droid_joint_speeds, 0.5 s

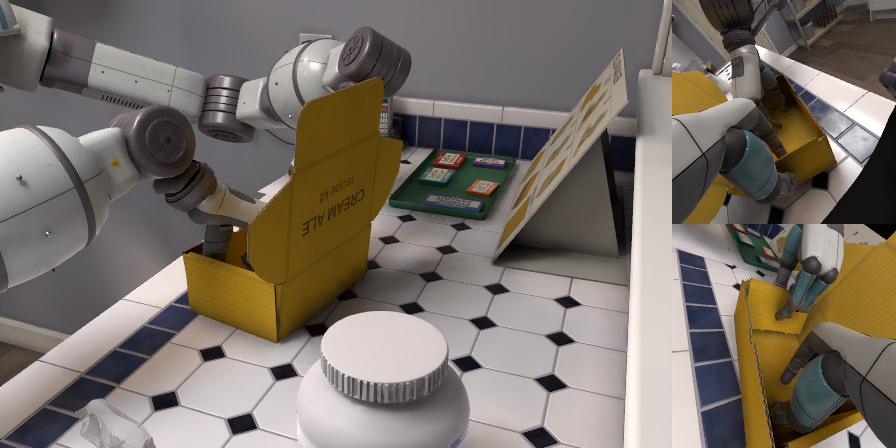R joints 100 30 -76 107 59 -67 30, 705 91 23, 0 -1 -100, 69 73 -1, 15, tips 21 32 153, 23 81 153, 9 54 93. L joints 85 43 -41 88 98 -95 -60, 735 236 63, 0 1 -100, 14 99 1, 9, tips 22 -38 152, 23 -81 154, 9 -54 88. Torso joints 424. Base. Camera 1149 -580 474, -39 82 -41, 90 43 0

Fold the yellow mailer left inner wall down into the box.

[0.00, 0.00, 0.00, 0.00, 0.00, 0.00, 0.00, 0.73, 0.000, -0.006, 0.000, -0.002, 0.011, 0.002, 0.000, 0.000, 0.000, -0.01, -0.01, 0.00, 0.02, -0.01, 0.01, 0.02, 0.85, 0.000, 0.013, 0.002, -0.002, -0.013, 0.003, 0.000, 0.000, 0.009, 0.000, 0.000, 0.000, 0.000]
